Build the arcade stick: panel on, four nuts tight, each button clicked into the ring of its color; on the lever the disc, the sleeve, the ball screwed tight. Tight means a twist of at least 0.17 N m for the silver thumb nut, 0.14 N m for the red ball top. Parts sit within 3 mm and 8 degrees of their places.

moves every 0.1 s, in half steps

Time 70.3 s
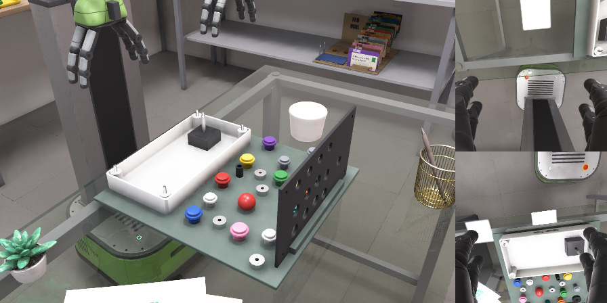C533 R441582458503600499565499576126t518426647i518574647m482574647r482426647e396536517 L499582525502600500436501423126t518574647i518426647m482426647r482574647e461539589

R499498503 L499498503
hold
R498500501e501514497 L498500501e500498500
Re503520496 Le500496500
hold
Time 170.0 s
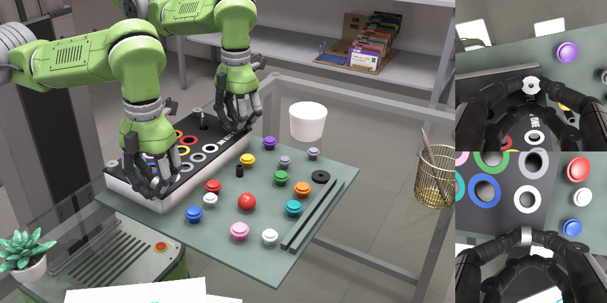C533 R467619406500600498587499451006t519483645i518504645m482505645r482495645e398568441 L503619461501600501563501423016t519516646i518483646m482496646r482505646e450567517

R484508508500592500500i499466475e488508507 L491500514500590500500e491502509
R485506510499590503500i499466476e489510506 L494500514500590500500e494506510
R488506511499590503500i499466476e492504506 L495502516500590500500e493506508
R491506514499592503500i499466476e492504506 L500500516500588500500e495506507
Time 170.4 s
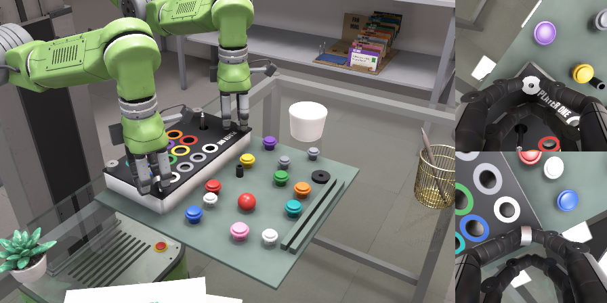C533 R465619407499600498537499407006t519483645i518504645m482505645r482495645e396569442 L501619464501600500500500400016t519516646i518484646m482496646r482505646e449569519

R492506515501592502500i499466476e494504506 L502500517500588500500e498506505
R494506514501590502500i499466476e496504505 L504500516502590499500e498498505
R497506515501590502500i499466476e497506504 L508500514502590499500e499500503
R500506516501590502500i499466476e499502503 L509500513500590500500e501496502
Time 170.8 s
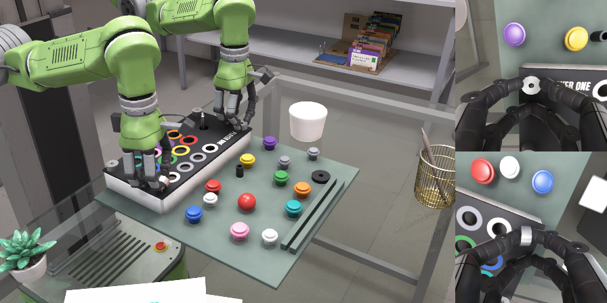C533 R464619409498600500469499405006t519483645i518504645m482505645r482495645e395569443 L502620467502600499437501423016t519516646i518484646m482496646r482505646e448569520

R501506515501586502500t500519492i499473483m500473483r500527483e501496502 L508500511500584500500t499480491i501529485m500528482r500471482e503492501
R500506509501554502500t500506498i500490496m500490496r500510496 L506500506500550500500t500493497i500511496m500510495r500489495
Rt500499500i500501500m500501500r500499500 L502500504500516500500t500501500i500500501m500499500r500501500
Rt500499500 Lt500501500i500499500
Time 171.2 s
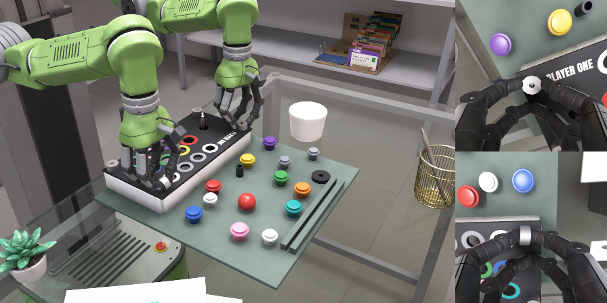C533 R464619410498600501441499419009t519480646i518505645m482507646r482493646e395569444 L503619468501600499416500446020t519518646i518483647m482494646r482507646e448568520

Rt500499499i500502500m500501499r500499499 L498500501500500500500t500501500i500498500m500499500r500502500
Rt500499499i500503500m500501499r500499499 Lt500501499i500498499m500499499r500502499
Rt500495500i500508501m500507500r500493500 Lt500505500i500494500m500494500r500506500
R497502504t500490501i500519501m500515501r500486501 Lt500509500i500492500m500485500r500514500
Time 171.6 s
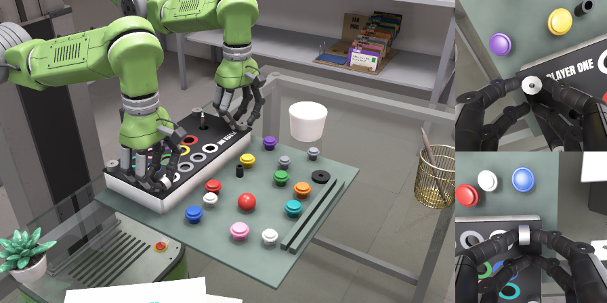C533 R463619411498600501441499419017t519477645i518510645m482510645r482490645e395569444 L503620468501600499416500446027t519522646i518479646m482490646r482511646e448568521

Rt500490501i500521501r500486501 Lt500507501i500494501m500485501r500514501
Rt500496501i500512501m500510501r500490501 Lt499502500i500499500
R499498498500492500500t500501501i500503501 L498498501500492500500t499498500i500502500
R498498492500452500500t500504500 L495498496500450500500t500496500i500502500m500498500
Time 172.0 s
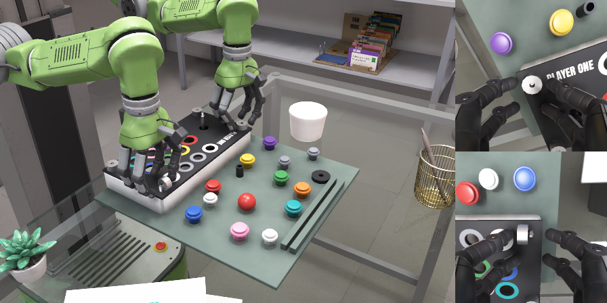C533 R463619410497600501447499415038t519471646i518525647m482522646r482478646e395569444 L503619468501600499420500440034t518525646i518476646m482477647r482523647e448568521

R497496486500408500500t500505500 L494498489500406500500
R500496482499386498500t500505500m500501500r500499500 L494496485500388500500t500499500
R503496485500382500500 L496496484500384500500
R506496490498384501500 L500496487500384500500
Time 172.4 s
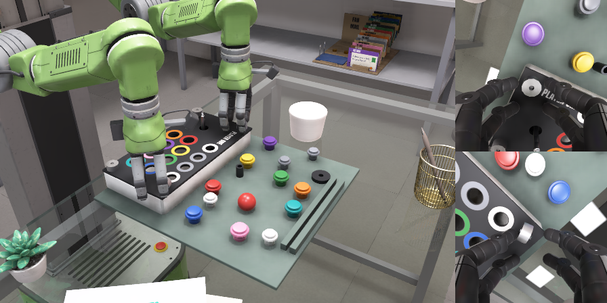C533 R465619407498600498529499404032t519476647i518524647m482523646r482477646e397572442 L503619464501600500492500400031t518524646i518476647m482477647r482523647e449572519

R508498494500384500500 L503498489500384500500
R509500495500384500500 L505498493500384500500
R510498497500384500500 L506498494500382500500
R508498498500382500500 L507500496500382500500
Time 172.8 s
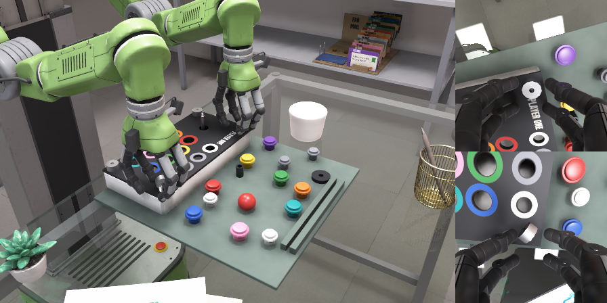C533 R468619407500600497592499462031t519477646i518524647m482523646r482477646e400575441 L504619462501600501573501432031t518524646i518476647m482477647r482523647e452576516

R506500499500382500500 L507500496500384500500
R507500501500384500500e510508497 L508498498500384500500e510508490
R509500504500384500500e505498497 L509500500500384500500e510502493
R508500507500384500500e504494500 L508500502500384500500e508500494
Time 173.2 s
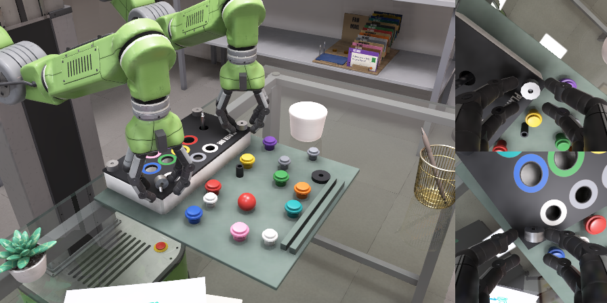C533 R470619408502600498588499548031t519477646i518524647m482523646r482477646e402576440 L507619462499600501599501513031t518524646i518476647m482477647r482523647e454578514

R506500508500384500500e506506499 L506498503500384500500e507496496
R505500509500382500500e506512499 L506496503500382500500e504494498
R503500510500382500500e503506501 L506498506500382500500e504494498
R501498511500384500500e501500502 L506498508500384500500e503494501
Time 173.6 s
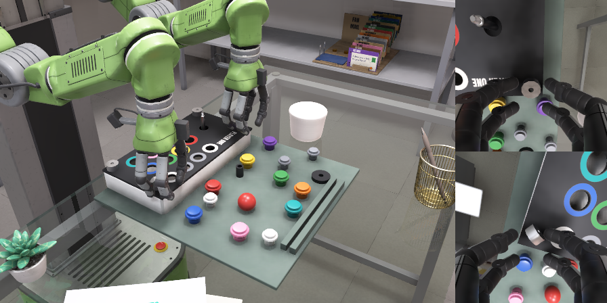C533 R470619410502600500517499598031t519477646i518524647m482523646r482477646e403578440 L508619463498600500552501586031t518524646i518476647m482477647r482523647e454578514

R501500511500384500500e499500503 L506500511500384500500e503494501
R500500513500384500500e497496504 L504500512500384500500e504506500
R498498517500384500500e496498505 L504500512500384500500e504508503
R493498517500382500500e494502506 L501498515500382500500e498504505
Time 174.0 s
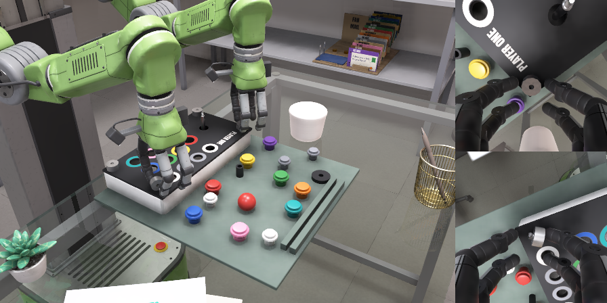C533 R469619413501600502434499576031t519477646i518524647m482523646r482477646e402577441 L509619466499600499466500594031t518524646i518476647m482477647r482523647e455578515

R491500514500382500500e491504505 L496500518500382500500e494502510
R486502512500384500500e489504506 L491502516500384500500e490504512
R484502508500392500500e488506504 L489502513500392500500e490502510
R491500505500432500500e493506504 L493500508500432500500
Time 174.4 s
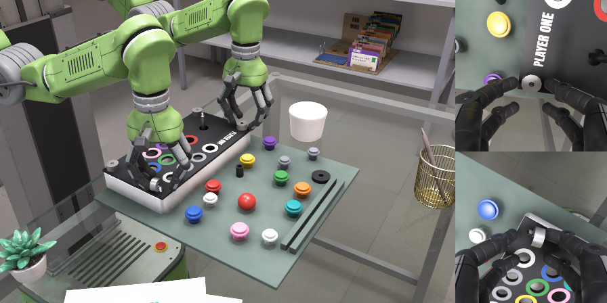C533 R466620414499600502400499504031t519477646i518524647m482523646r482477646e399578442 L507619469500600498408500539031t518524646i518476647m482477647r482523647e453578517

R496500502t500502500i500497500m500498500r500502500e498502501 L496500505500476500500t500498500i500503500m500503500r500497500
Rt500505500i500495500m500495500r500504500e500500500 Lt500496500i500505500m500505500r500495500
R498500501500500500500i500494500r500504500 Lt500496500i500505500m500505500r500495500
Rt500505500i500500499m500495500r500504500 Lt500496500i500505500m500505500r500495500
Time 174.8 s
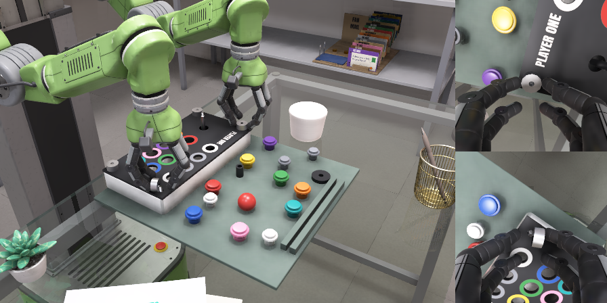C533 R466620414499600502400499500025t519481646i518522647m482519646r482480646e399579443 L507619469500600498406500535023t518520646i518481647m482481647r482519647e453579518

Rt500505500i500501499m500495500r500504500 Lt500496500i500505500m500505500r500495500
Rt500505500m500495500r500504500 Lt500496500i500501500m500505500r500495500
Rt500505500m500495500r500504500 Lt500501500m500505500r500494500
Rt500505500m500495500r500504500 Lm500505500r500494500
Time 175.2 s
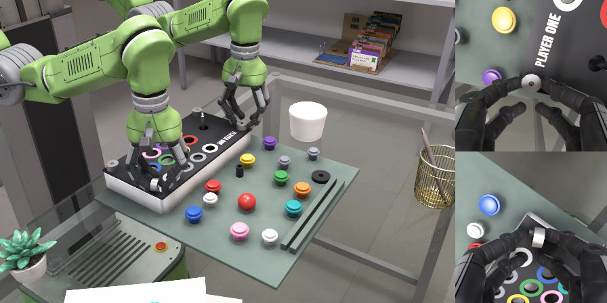C533 R466620414499600502400499500020t519487646i518523646m482514646r482485646e399579443 L507619469500600498406500535022t518519647i518481647m482487647r482513647e453579518

Rt500505500m500495500r500504500 Lm500505500r500494500
Rt500505500m500495500r500504500 Lm500505500r500494500
Rt500505500m500495500r500505500 Lm500506500r500494500
Rt500499500m500495500r500505500 Lm500506500
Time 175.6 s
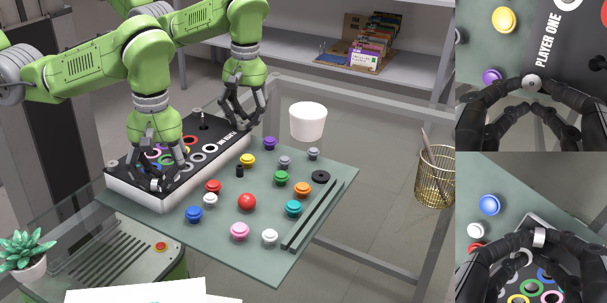C533 R466620414499600502400499500016t519492647i518524646m482508647r482489646e399579443 L507619469500600498406500535022t518520647i518481647m482492647r482506647e453579518

Rm500495500r500505500 Lt500490496i500516494m500514493r500486492
Rr500505500 Lt500479491i500530485m500527482r500473482
Rt500502499i500499500m500499499r500501499 Lt500473486i500539477m500535473r500464472
Rt500509496i500489497m500489494r500510495 Lr500465474
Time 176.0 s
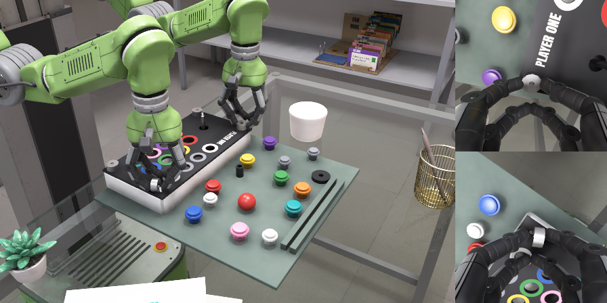C533 R466620414499600502400499500016t519491647i518523646m482506647r482492647e399579443 L507620469500600498406500535017t518517645i518484646m482495645r482504645e453579518

Rt500518492i500475491m500476486r500523487
Rt499526485i500464482m500466476r500534477 Lm500534476
Rt499526484i500464481m500465474r500535475
Ri500464481r500535475
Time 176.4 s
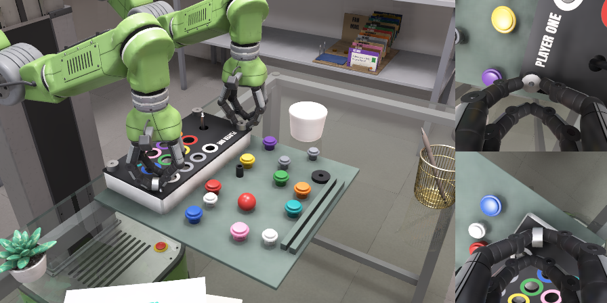C533 R466619413499600502400499500005t518498643i518519645m482503645r482494645e399578443 L507620469500600498406500535016t518516645i518484646m482495645r482504645e452579518

Rt500519489i500463480
Ri500465481
hold
hold
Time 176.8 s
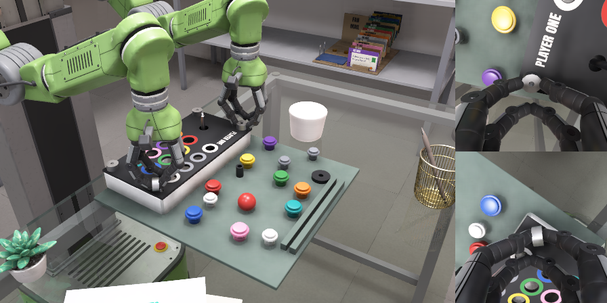C533 R466619413499600501400499500004t519498644i518519645m482503645r482494645e399578443 L507620469500600498406500535016t518516645i518484646m482495645r482504645e453579517

hold
L499496498
hold
L497494499
hold
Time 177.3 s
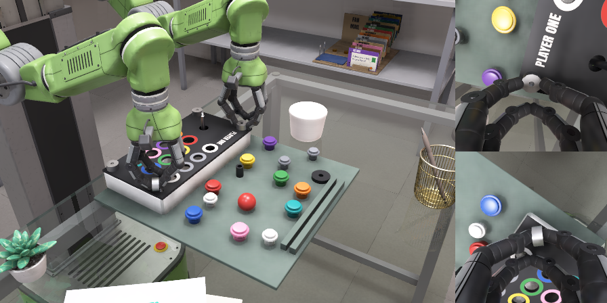C533 R466619413499600501400499500004t519498644i518519645m482503645r482494645e399578443 L507619469500600499406500535017t518516645i518484646m482495645r482504645e453579517

hold
R501504502502510499500 L500496500500512500500
R503504501502524499500 L502496499500526500500
R504504500503542501500 L504496495498542501500
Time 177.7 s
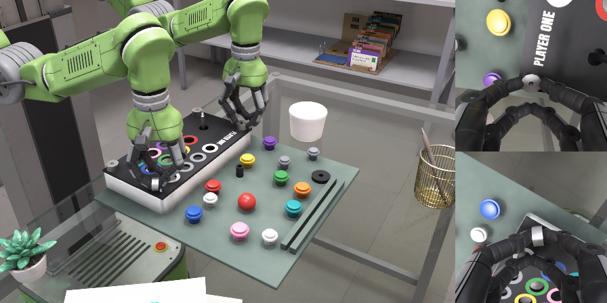C533 R466619414499600502401499512004t518498644i518519645m482503645r482494645e399578443 L508619469500600499412500548016t518516645i518484646m482495645r482504645e453578517

R508504498503558501500 L505496493498556501500
R510504497500572500500 L506496490499572498500
R512504496500582500500 L507498487499586498500
R510504493502586499500t500518490 L504498486500590500500
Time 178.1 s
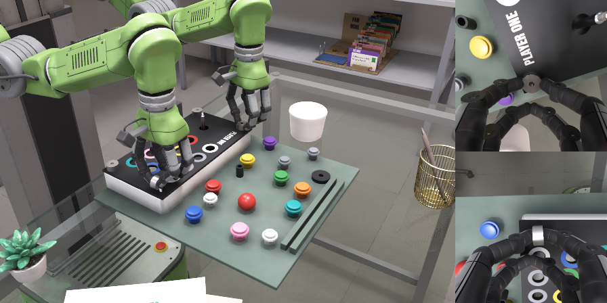C533 R469619413500600502423499563005t518498644i518519645m482503645r482494645e401574442 L510620467499600499452501588016t518516645i518484646m482495645r482504645e454576516

R509504491501588497500 L501498486501590502500
R505504488500588500500 L500498484498590501500
R504506486500586500500e506494494 L499498485498590501500e502480495
R501506486499586498500e503504496 L495498487500590500500e500476496
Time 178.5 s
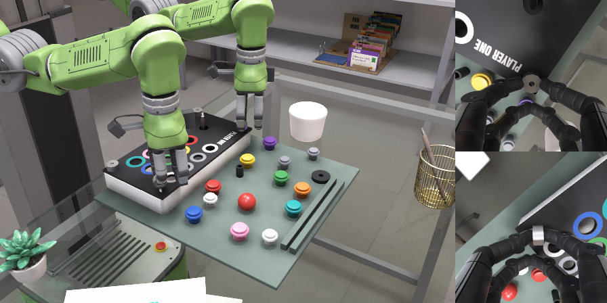C533 R471619412502600501477499597005t518498644i518519645m482503645r482494645e403571441 L511620464498600500518501598016t518516645i518484646m482495645r482504645e455572515

R498506483501588497500 L492498486500588500500
R495506482502588499500 L491498487500588500500
R492508486500588500500t501517489i499464480 L488496490500588500500
R491508487500588500500 L486496491500588500500
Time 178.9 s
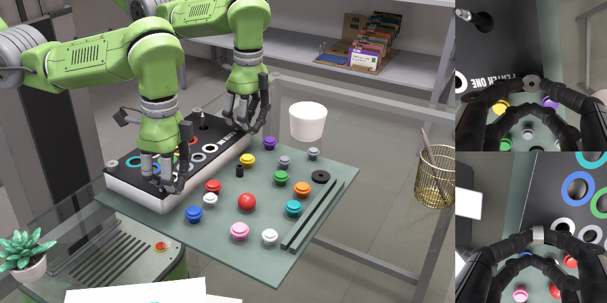C533 R472619409503600500542499591005t518498644i518519645m482503645r482494645e403569440 L509620461498600501575501566016t518516645i518484646m482495645r482504645e455569514

R489510488500588500500 L487496493500588500500
R485510490500588500500i499464480 L485496497500590500500
R483510493500586500500i499464480e490504503 L484496500500590500500
R483508498500586500500i499465480e490512503 L485496501500588500500e496494502
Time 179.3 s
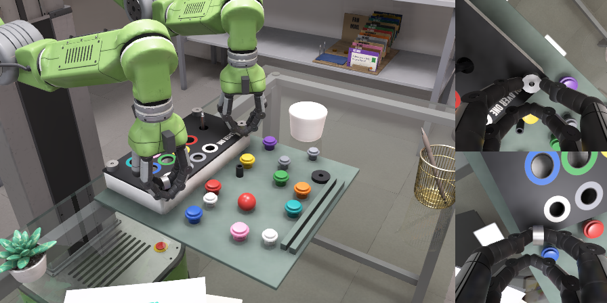C533 R471619406502600499589499546005t518498644i518519645m482503645r482494645e402567440 L506620459499600501600501503016t518517645i518484646m482495645r482504645e453566515

R482508500498588501500i499465480e488508504 L484498504500588500500e493508504
R481510503498588501500i499465480e487510505 L485498506500588500500
R482510505500588500500i499465481e487508505 L486498508500588500500e492502506
R483512507500588500500i498465481e488508507 L487498509500588500500e492506506
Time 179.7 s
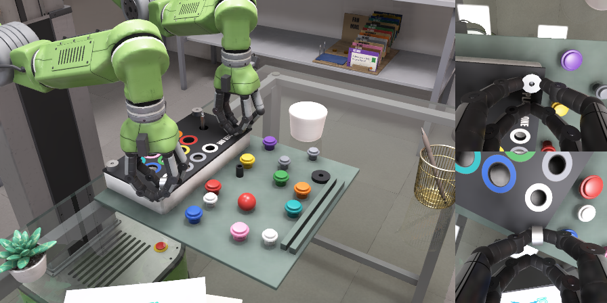C533 R468619405501600498598499482005t518497644i518518644m482503645r482494645e399568440 L503620460500600501580501440016t518517645i518484646m482495645r482504645e451567516

R484512508500588500500i498465481e488508507 L490498510500590500500e493504508
R485510510501588502500i498465481e488508507 L493498513500590500500e493504508
R486510512501588502500i498465481e489510506 L494498514500588500500e493502508
R489510513498588501500i498465481e489508508 L496498514500588500500e493504508
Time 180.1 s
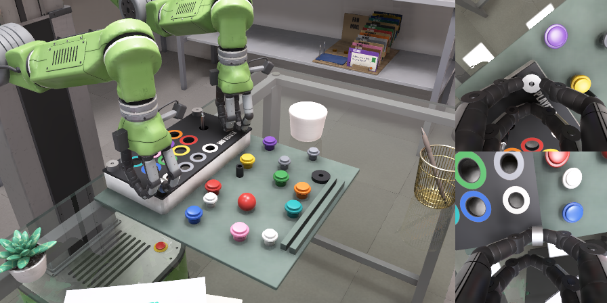C533 R465618405500600498567499426004t518497644i518518644m482503645r482494645e397568442 L501620463501600501525501403016t518516645i518484646m482495645r482504645e449568518

R490512515498586501500i498465481e489506508 L499498514500590500500e495500507
R493512517501586502500i498466481e492506506 L503498514500590500500e497500506
R498512517501588502500i498465481e496508505 L505498513499588498500e497504506
R498512517501588502500i498465481e494504506 L507498512499588498500e498502505
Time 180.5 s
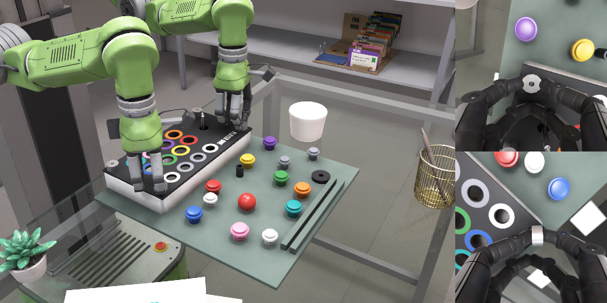C533 R463618408499600499508499400004t518497644i518518644m482503645r482494645e395569443 L501620466502600500458500409016t518516645i518484646m482495645r482504645e448569520

R500512516501588502500i498465481e496506505 L508498511500590500500e501500502
R501512515501588502500t501518490i498465481e499502503 L510500510500590500500e503498501
R503512514501588502500i498465481e501504502 L510500506500582500500e503494501
R505512513501588502500i498465480e503504501 L506500503500552500500
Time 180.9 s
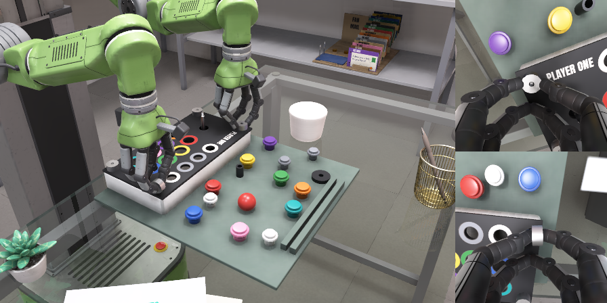C533 R463618410499600500445499417004t518497644i518518644m482503645r482494645e394569444 L503620468501600499413500450016t518516645i518484646m482495645r482504645e448568520

R505512513501582502500t501514493i498473487m500473483r500527484 Lt500481492i500530485m500527483r500473483
R503512510501550502500t500505498i499490497m500490496r500510496 Lt500493497i500511496m500510495r500490495
R498512505502518504500t500499500i500500501m500501500r500499500 Lt500501500i500499500m500499500r500501500
Rt500498500i500501500 Lt500501500i500499500m500499500
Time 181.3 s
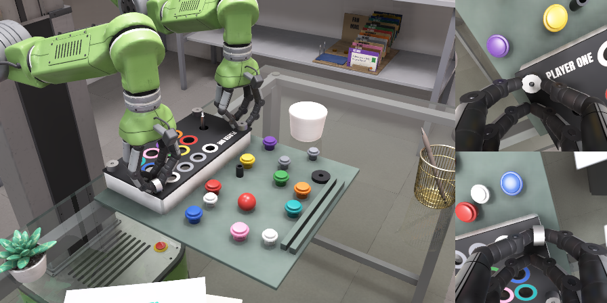C533 R464619412498600500422499438007t518498643i518521646m482505646r482492646e395568444 L503620468501600499412500453020t518518646i518482646m482493646r482506646e448568521

Rt500497500m500501499r500499499 Lt500501500i500499500m500499500r500501500
Rt500496501i500500499m500502499r500499499 Lt500502500i500499500m500499500r500501500
Rt500489503i500503500m500507500r500493500 Lt500506500i500495500m500494500r500507500
Rt500478505i500512501m500516501r500487501 Lt500508500i500492500m500486500r500514500
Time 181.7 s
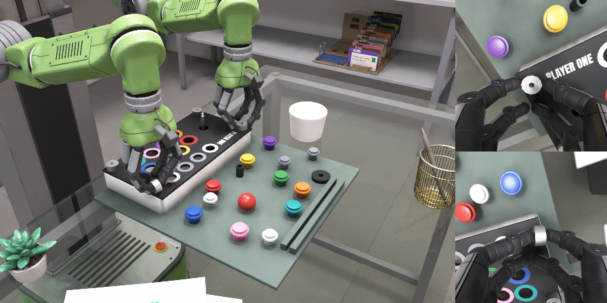C533 R464619412498600501422499438014t518493643i518524645m482510645r482488646e395568444 L503620468501600499412500453027t518523646i518479646m482490646r482510646e448568520

R496508502t500473505i500515501m500515501r500487501 Lt500506500i500494500m500486500r500515500
Ri500509501 L498498501t500501501i500499500
Rt500496500i500501500 Lt500498501
Rt500502500m500503500r500497500 Lt500497500
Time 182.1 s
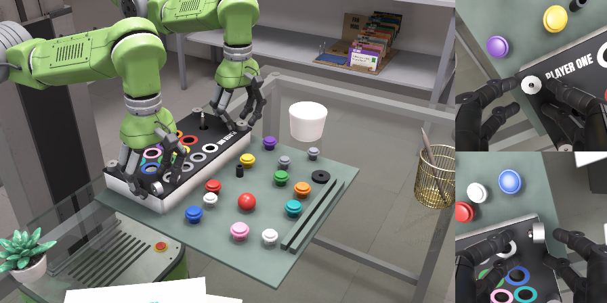C533 R463620412497600501422499438045t518473646i518534646m482522646r482478646e395568444 L503620468501600499412500453033t518525647i518476646m482477646r482523646e448568521

Rt500504500i500492500 Lt500498500
Rt500501500i500498500m500499500r500501500
Rt500507498i500489498m500488497r500512497
Rt500514496i500481495m500479493r500521493
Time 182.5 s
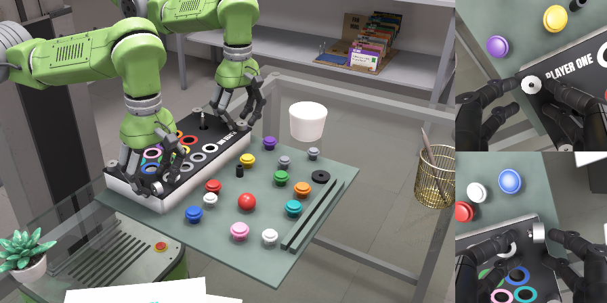C533 R463620412497600501422498438031t518479645i518526645m482517645r482483645e395568444 L503620468501600499412500453031t518524646i518477646m482477646r482523646e448568521

R498498501500492500500t500500501i500499501m500503501r500497501 L497498499500492500500
R497496495500454500500t500496502i500503502m500509503r500490503 L494496494500454500500
R495494491501412497500t500492502i500503502m500514504r500486504 L493496490500412500500
R495494487500394500500m500506501e506522494 L493496488500394500500e503508496
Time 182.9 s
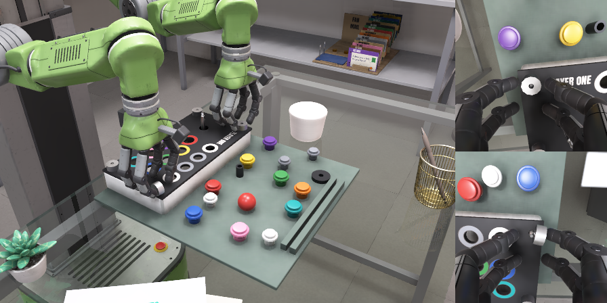C533 R463619410498600500457499410032t518477646i518525647m482522646r482478646e395569444 L502619466501600499441500419031t518524646i518477646m482477646r482523646e449569520

R497496486500392500500t500499500 L494496485502390499500
R501498486500390500500 L497496486502388499500
R504500486500390500500 L500498487499390498500
R506500490500392500500 L502500490500390500500
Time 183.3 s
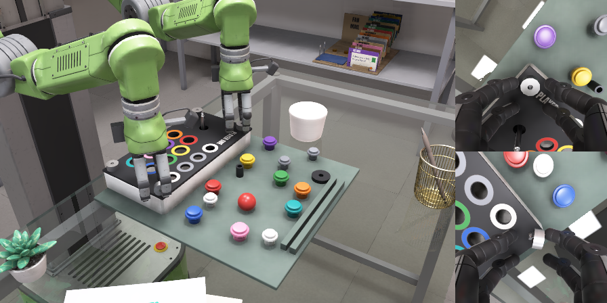C533 R465619407498600498538499407031t518477646i518524647m482523646r482477646e397574442 L503619463502600501521501402031t518524646i518477646m482477646r482523646e450572518

R508498494500392500500 L505498493500390500500
R507498496500390500500 L508498494500390500500
R508500498500390500500 L509498495500390500500
R508500498500390500500 L508498498500390500500
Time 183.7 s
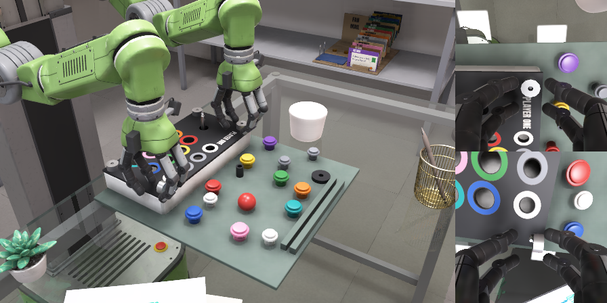C533 R468619407500600497594499466031t518477646i518524647m482523646r482477646e400577441 L505619462500600502587501451031t518524646i518477646m482477646r482523646e452576515

R506500499500392500500e509506495 L506498499500390500500e506508494
R507498501500392500500 L506498499500390500500
R506498503500392500500e508496498 L508498502500390500500e507506496
R507496505500390500500 L507500505500390500500e504500498
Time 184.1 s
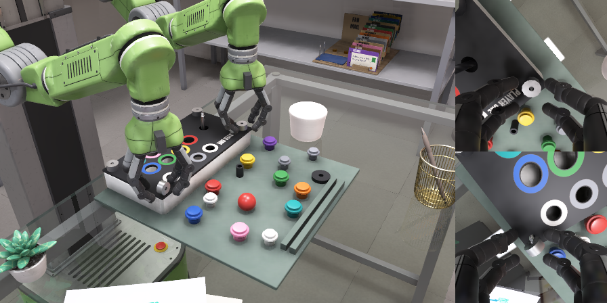C533 R469619408502600499589499546031t518477646i518524647m482523646r482477646e402577440 L507618462499600501595501532031t518524646i518477646m482477646r482523646e454578514

R506498506500390500500e506498499 L507500505500390500500e505500497
R506498508500390500500e504494500 L507500505500390500500e505500497
R506498508500392500500e503496501 L506498506500390500500e503498501
R505500509500392500500e503502501 L503500510500390500500e501498502
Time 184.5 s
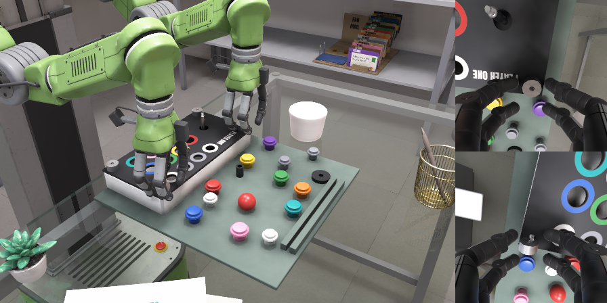C533 R470619410502600500525499597031t518477646i518524647m482523646r482477646e403577440 L508619463498600500539501592031t518524646i518477646m482477646r482523646e455578514

R503500510500392500500e503502501 L504498512500390500500e502502504
R502500512500390500500e499502503 L505500513500390500500e502502504
R499500514500390500500e497504504 L502500512500390500500e498498505
R496500514500390500500e494504506 L499500514500390500500e495500507
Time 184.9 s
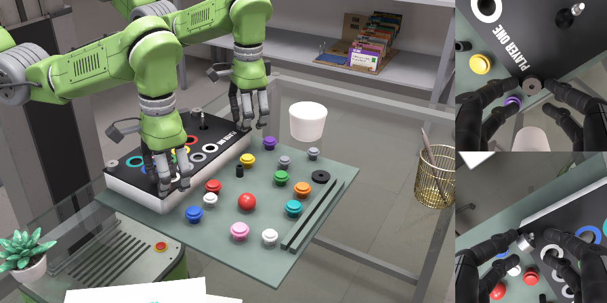C533 R469619412501600502445499583031t518477646i518524647m482523646r482477646e403578441 L509619466498600499458501591031t518524646i518477646m482477646r482523646e455578515

R491500514502392499500e491504505 L494500514500390500500e493502508
R489500513502392499500e489504506 L490500515500388500500e491504509
R488502511500398500500e488502507 L488500511500396500500
R492502506500436500500 L490500507500436500500
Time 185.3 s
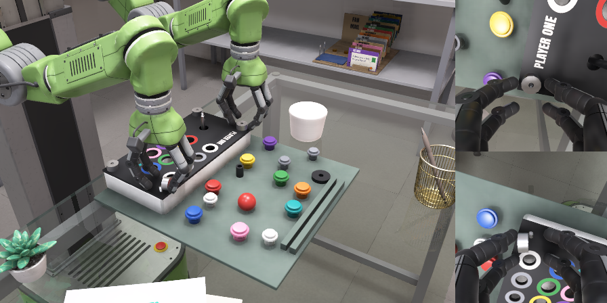C533 R467620413499600503403499522031t518477646i518524647m482523646r482477646e400578442 L507619469500600498406500535031t518524646i518477646m482477646r482523646e453579517

Rt500502500i500497500m500498500r500502500 Lt500498500i500502500m500502500r500498500
Rt500504500i500495500m500495500r500505500 L500500500502498499500t500495500i500504500m500504500r500496500
Rt500504500i500495500 Li500504500
R498498501499500498500t500504500i500495500m500495500r500505500 Lt500495500i500504500m500504500r500496500
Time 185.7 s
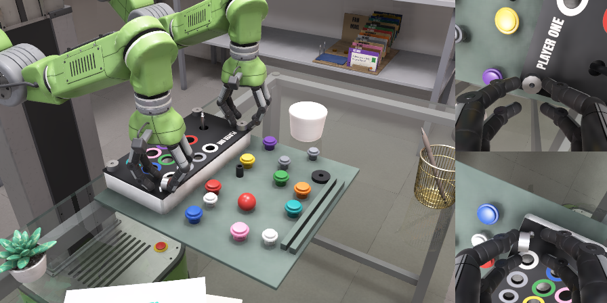C533 R467620413499600503402499519023t518480647i518519647m482519646r482481646e400578442 L507619468500600499405501531023t518519647i518480646m482480646r482520646e453580517

Rt500499500i500495500m500495500r500505500 Lt500495500i500504500m500504500r500496500
R498498501500500500500i500495500m500495500r500505500 Lt500501500i500504500
R498500501i500495500m500495500r500505500 Lt500501500i500500501m500504501r500496501
Ri500495500m500495500r500505500 Lm500504501r500496501
